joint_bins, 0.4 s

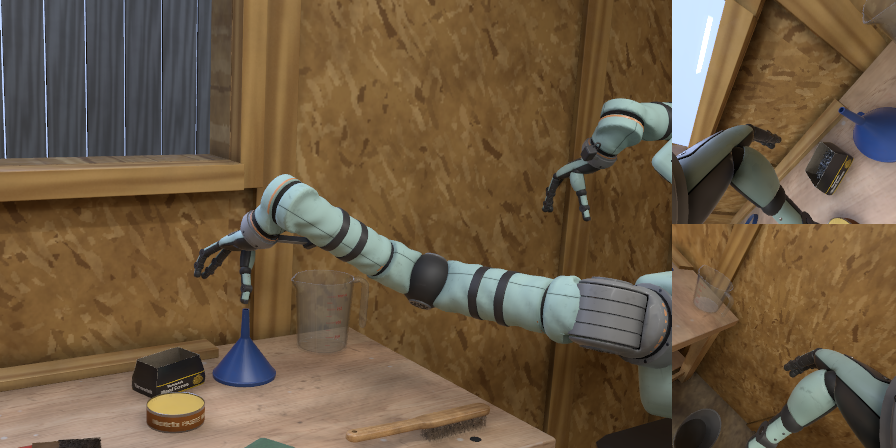R joints 151 50 -85 107 -109 105 -125, 405 10 307, 0 0 -100, 100 0 0, 81, tips 13 -10 103, 18 89 104, 3 89 105. L joints 92 37 76 75 108 110 77, 531 661 195, 9 29 -95, -96 -22 -16, 81, tips 13 19 99, 18 -96 101, 3 -97 100. Torso joints 176. Camera -699 1207 568, 83 -52 -19, -52 -85 4

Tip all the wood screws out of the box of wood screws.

128 128 128 128 128 128 128 255 128 128 128 128 128 128 128 128 128 115 127 136 73 169 29 198 255 128 128 128 128 128 128 128 128 128 128
